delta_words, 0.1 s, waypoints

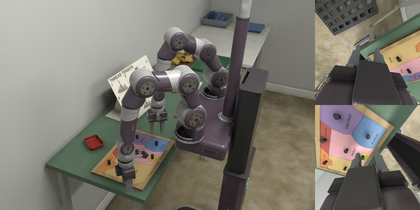R 10 992 1345, -1 100 -1, 97 1 23, 42. L -115 1033 1005, 0 100 0, -36 0 93, 42. Base. Camera 1122, 1 53 85, 100 -1 0

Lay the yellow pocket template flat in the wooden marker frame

R right 9 up 13 away 36 tipaway 0 L left 1 down 1 cw 1 B500500500
